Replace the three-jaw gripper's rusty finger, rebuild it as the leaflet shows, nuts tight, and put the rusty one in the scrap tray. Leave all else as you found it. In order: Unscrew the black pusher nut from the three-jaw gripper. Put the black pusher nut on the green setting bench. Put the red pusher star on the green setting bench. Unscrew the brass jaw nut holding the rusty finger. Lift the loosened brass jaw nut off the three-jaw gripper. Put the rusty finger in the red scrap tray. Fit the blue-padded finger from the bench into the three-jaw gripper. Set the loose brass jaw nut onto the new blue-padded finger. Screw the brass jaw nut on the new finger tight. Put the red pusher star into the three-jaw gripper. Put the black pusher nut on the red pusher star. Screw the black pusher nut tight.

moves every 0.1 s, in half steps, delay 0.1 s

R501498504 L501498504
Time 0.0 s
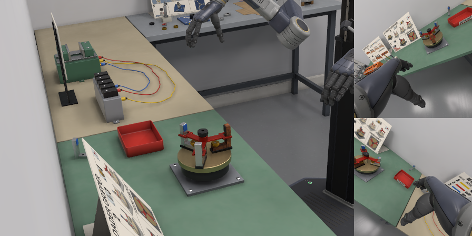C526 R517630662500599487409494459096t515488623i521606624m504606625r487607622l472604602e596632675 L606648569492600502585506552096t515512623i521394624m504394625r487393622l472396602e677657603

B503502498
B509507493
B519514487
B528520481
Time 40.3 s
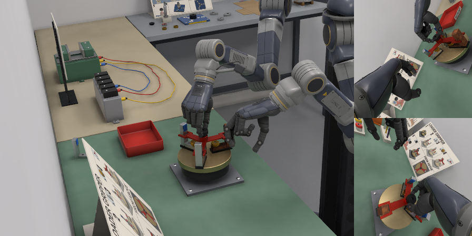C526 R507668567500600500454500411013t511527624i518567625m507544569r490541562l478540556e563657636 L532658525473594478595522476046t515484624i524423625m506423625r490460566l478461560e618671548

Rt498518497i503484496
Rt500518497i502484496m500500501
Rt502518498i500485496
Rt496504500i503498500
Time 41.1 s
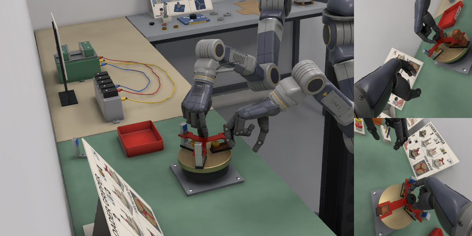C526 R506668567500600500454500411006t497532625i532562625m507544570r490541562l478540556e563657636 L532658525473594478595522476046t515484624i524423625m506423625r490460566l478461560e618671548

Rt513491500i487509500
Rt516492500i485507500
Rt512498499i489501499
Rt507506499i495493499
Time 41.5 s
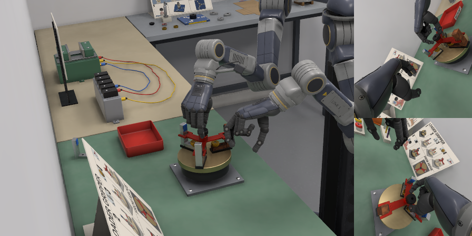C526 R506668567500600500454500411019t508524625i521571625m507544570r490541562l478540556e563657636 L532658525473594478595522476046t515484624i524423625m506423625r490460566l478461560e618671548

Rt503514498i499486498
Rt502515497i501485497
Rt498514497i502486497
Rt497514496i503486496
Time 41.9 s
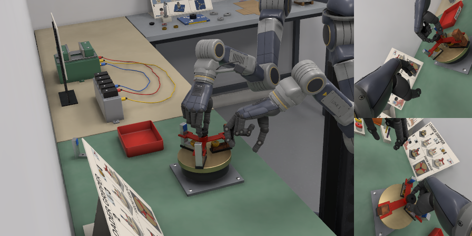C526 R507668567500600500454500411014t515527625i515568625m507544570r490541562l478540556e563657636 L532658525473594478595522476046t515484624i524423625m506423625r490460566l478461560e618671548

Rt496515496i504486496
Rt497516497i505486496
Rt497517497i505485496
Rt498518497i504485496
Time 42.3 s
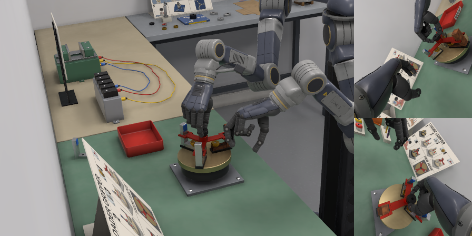C526 R507668567500600500454500411013t509528624i519567625m507544570r490541562l478540556e563657636 L532658525473594478595522476046t515484624i524423625m506423625r490460566l478461560e618671548

Rt500518497i502484496
Rt501518498
Ri498485496
Rt496502500i503499500
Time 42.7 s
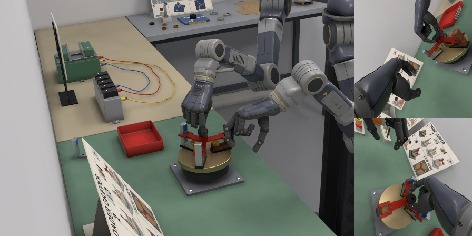C526 R507667567500600500454500411006t501532624i528562625m507544570r490541562l478540556e563657636 L532658525473594478595522476046t515484624i524423625m506423625r490460566l478461560e618671548

Rt496499500i505502500
Rt497497500i503504500
Rt503494500i497507500
Rt511492500i490508500
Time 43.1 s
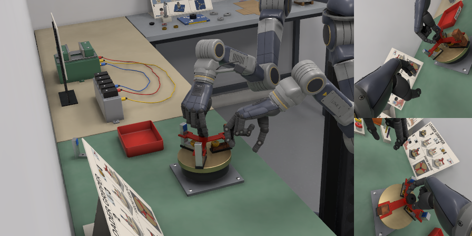C526 R506668567500600500454500411007t496532624i533563625m507544570r490541562l478540556e563657636 L532658525473594478595522476046t515484624i524423625m506423625r490460566l478461560e618671548

Rt516492500i485508500
Rt514495499i487503500
Rt509502499i493497499
Rt504511498i498489498
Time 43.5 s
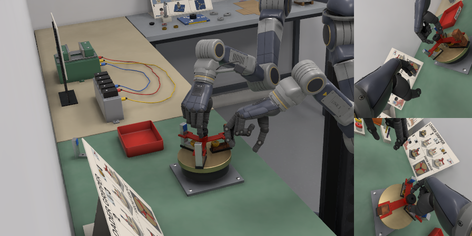C526 R507668567500600500454500411019t511524625i518572625m507544570r490541562l478540556e563657636 L532658525473594478595522476046t515484624i524423625m506423625r490460566l478461560e618671548

Rt502515497i501485497
Rt498514497i502486497
Rt498514497i503486497
Rt497514497
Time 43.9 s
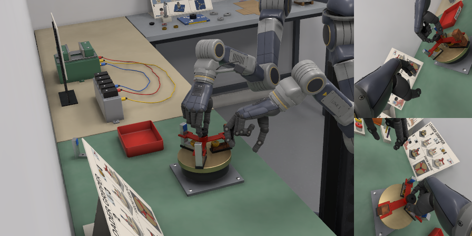C526 R507668567500600500454500411014t514527624i516568625m507544570r490541562l478540556e563657636 L532658525473594478595522476046t515484624i524423625m506423625r490460566l478461560e618671548

Rt497515497i504486497
Rt497517497i504485496
Rt497518497i504485496
Rt499518497i503484496
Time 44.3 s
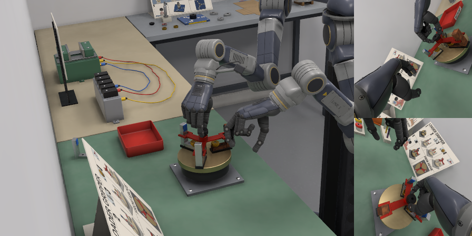C526 R507667567500600500454500411012t508528624i521566625m507544570r490541562l478540556e563657636 L532658525473594478595522476046t515484624i524423625m506423625r490460566l478461560e618671548

Rt501518498
Rt503517498i500485496
Rt497503500i503498500
Rt496500500i505501500
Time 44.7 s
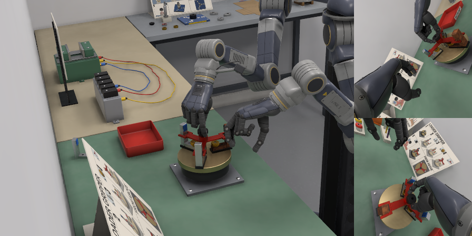C526 R507667567500600500454500411005t501533625i528562625m507544570r490541562l478540556e563657636 L532658525473594478595522476046t515484624i524423625m506423625r490460566l478461560e618671548

Rt496498500i504503500
Rt500496500i500505500
Rt508493500i493508500
Rt515492500i486508500
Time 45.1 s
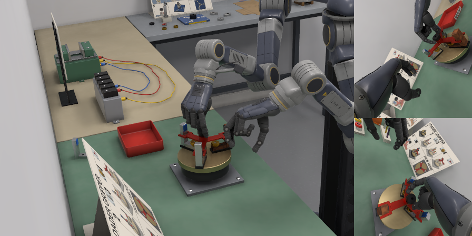C526 R506668567500600500454500411008t496531625i533564625m507544570r490541562l478540556e563657636 L532658525473594478595522476046t515484624i524423625m506423625r490460566l478461560e618671548

Rt516493500i485506500
Rt511499499i490500499
Rt505508498i496492498
Rt502514497i500485498
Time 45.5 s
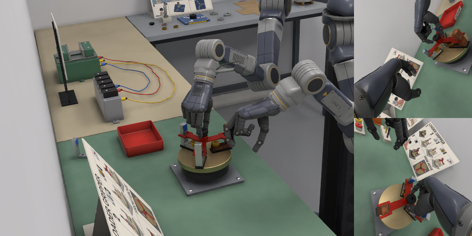C526 R507668567500600500454500411019t514524625i517572625m507544570r490541562l478540556e563657636 L532658525473594478595522476046t515484624i524423625m506423625r490460566l478461560e618671548

Rt498515497i501485498
Ri502486497
Rt497515497i503486496
Ri504486496
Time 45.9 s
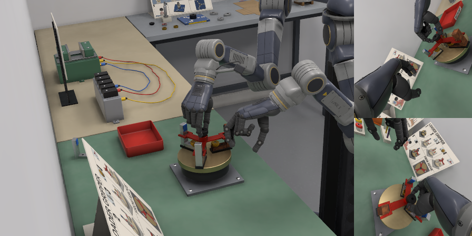C526 R507667567500600500454500411014t513527624i515568625m507544570r490541562l478540556e563657636 L532658525473594478595522476046t515484624i524423625m506423625r490460566l478461560e618671548

Rt497516497i505486496
Rt497518497i505485496
Rt497519497i503484496
Rt499519497i501484496
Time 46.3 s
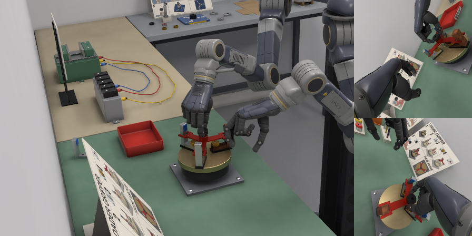C526 R507667567500600500454500411013t509528625i521566625m507544570r490541562l478540556e563657636 L532658525473594478595522476046t515484624i524423625m506423625r490460566l478461560e618671548

Ri499484496
Rt496504500i503497500
Rt496502500i504500500
Rt496500500i505502500
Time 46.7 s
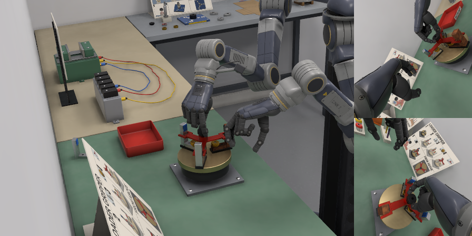C526 R507667567500600500454500411006t500532625i529561625m507544570r490541562l478540556e563657636 L532658525473594478595522476046t515484624i524423625m506423625r490460566l478461560e618671548

Rt498498500i502503500
Rt505494500i496507500
Rt512492500i488508500
Rt516492500i484507500
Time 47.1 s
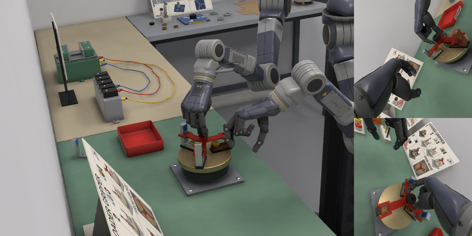C526 R506668567500600500454500411010t497530625i531565625m507544570r490541562l478540556e563657636 L532658525473594478595522476046t515484624i524423625m506423625r490460566l478461560e618671548

Rt513496499i488502499
Rt507504499i494495499
Rt503512498i499488498
Rt502516497i501485497
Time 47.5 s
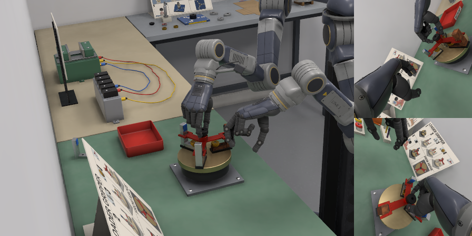C526 R506668567500600500454500411017t514525624i516570625m507544570r490541562l478540556e563657636 L532658525473594478595522476046t515484624i524423625m506423625r490460566l478461560e618671548

Rt498514497i502486497
Ri503486497
Rt497514496i504486496
Rt497515497i504486496
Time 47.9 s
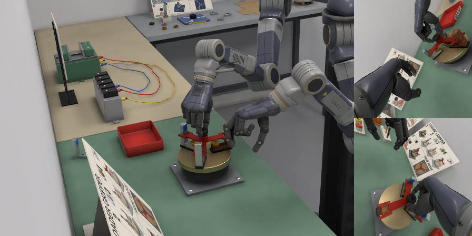C526 R507668567500600500454500411014t513527625i516567625m507544570r490541562l478540556e563657636 L532658525473594478595522476046t515484624i524423625m506423625r490460566l478461560e618671548

Rt497517497i504485496
Rt498518497i504485496
Rt499518497i503484496
Rt501518497i501484496
